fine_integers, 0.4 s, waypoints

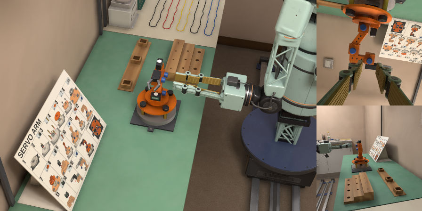R 560 528 221, 100 1 4, -1 100 -3, 39. Base. Camera 426 1780 1339, 12 -70 -71, -98 -20 4
55964,52774,22101,-301,15327,-147,3921,0,0,0

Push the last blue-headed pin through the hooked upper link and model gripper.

49258,52787,24074,-223,15305,-225,10295,5,15,2
